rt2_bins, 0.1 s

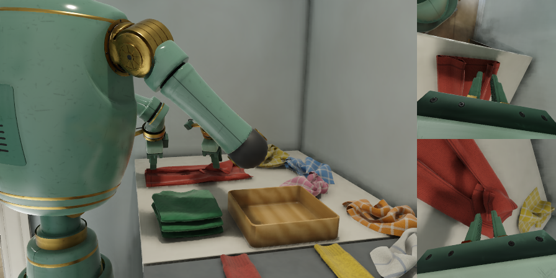R 457 -213 857, 46 10 -88, 86 18 47, 22. L 344 -34 854, 35 32 -88, 65 59 47, 19. Base. Camera -596 -769 1222, 85 48 -24, 49 -87 1

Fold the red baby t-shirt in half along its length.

0 128 128 132 127 133 128 204 127 127 132 124 132 128 210 128 128 128
